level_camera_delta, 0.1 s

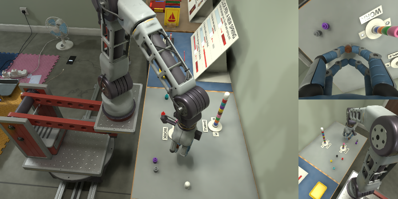R 119 705 405, 0 100 0, 50 0 86, 12, tips 18 -14 146, 18 15 146, -18 7 143, -18 -7 143. Camera 771, 0 74 68, 100 0 0

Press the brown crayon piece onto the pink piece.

R502467536500500500488t500508497i500488496m500497499r500503499
